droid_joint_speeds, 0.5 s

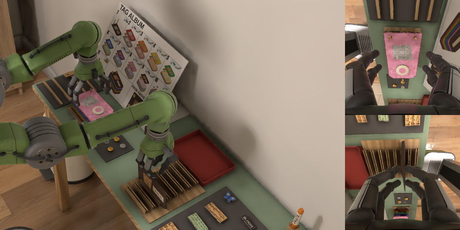R joints 6 -15 73 42 137 124 -53, 503 -243 130, 0 1 -100, -100 -7 0, 7, tips 19 -12 147, 18 12 147, -18 12 146, -18 -12 146. L joints -3 3 21 84 53 -138 -120, 492 175 92, 0 0 -100, 100 8 0, 100, tips 19 58 146, 18 -58 147, -18 -57 147, -18 58 147. Torso joints 789. Base. Camera -11 -1001 1239, 43 58 -70, 84 -53 8

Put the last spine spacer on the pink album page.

[0.00, 0.00, 0.00, 0.00, 0.00, 0.00, 0.00, 0.94, 0.000, 0.000, 0.000, 0.000, 0.000, 0.000, 0.000, 0.000, 0.000, 0.000, 0.000, 0.000, 0.17, 0.02, 0.05, -0.09, -0.03, 0.05, 0.44, 0.47, 0.000, -0.026, 0.000, 0.000, 0.039, 0.000, 0.000, 0.039, 0.000, 0.000, -0.040, 0.000, 0.000, 0.000, 0.000, 0.000]
